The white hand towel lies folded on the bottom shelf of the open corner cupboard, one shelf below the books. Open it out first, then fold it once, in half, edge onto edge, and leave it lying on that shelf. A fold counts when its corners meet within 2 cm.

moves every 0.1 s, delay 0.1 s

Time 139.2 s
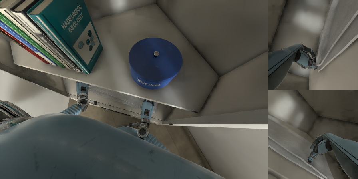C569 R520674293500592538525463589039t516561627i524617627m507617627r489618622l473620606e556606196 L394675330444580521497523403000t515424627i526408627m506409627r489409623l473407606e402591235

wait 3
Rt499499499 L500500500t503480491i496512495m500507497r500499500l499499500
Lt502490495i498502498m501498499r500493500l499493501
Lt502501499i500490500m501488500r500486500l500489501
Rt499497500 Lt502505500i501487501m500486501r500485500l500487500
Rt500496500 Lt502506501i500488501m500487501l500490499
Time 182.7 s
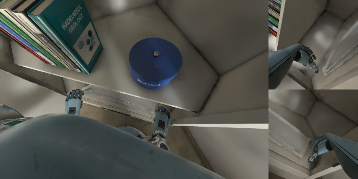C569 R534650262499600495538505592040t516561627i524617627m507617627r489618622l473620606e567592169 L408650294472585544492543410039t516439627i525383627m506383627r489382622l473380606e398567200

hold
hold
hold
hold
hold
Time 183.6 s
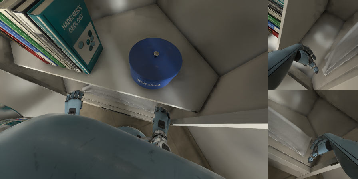C569 R533649261498600494538507592040t516561627i524617627m507617627r489618622l473620606e567592170 L408649293472585544493543410039t516439627i525383627m506383627r489382622l473380606e398567199

done
